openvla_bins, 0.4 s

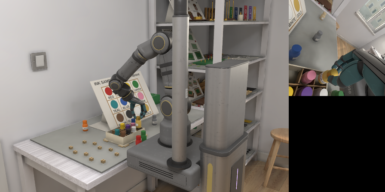R -32 103 1377, 2 97 25, 93 -11 34, 16, tips 13 25 104, 18 53 105, 3 53 105. Base. Camera 559, -2 -97 -25

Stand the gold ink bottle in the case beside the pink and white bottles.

129 136 131 128 128 128 3 128 128 128 128 128 128 128 128 128 128 128 128
